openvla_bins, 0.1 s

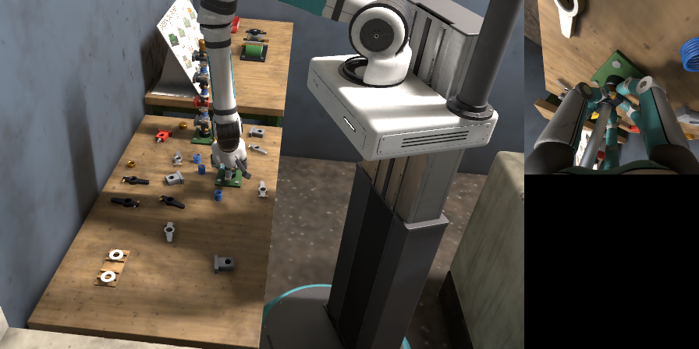R -100 -29 1507, -3 38 92, -93 -34 11, 25, tips 0 -16 146, 24 -7 144, 11 13 147, -17 24 147, -27 -9 147. Base. Camera 937, 6 -80 -60

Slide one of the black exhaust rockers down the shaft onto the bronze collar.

128 128 128 128 128 128 43 128 127 128 129 127 128 128 130 128 127 128 128 127 127 128 128 128 128
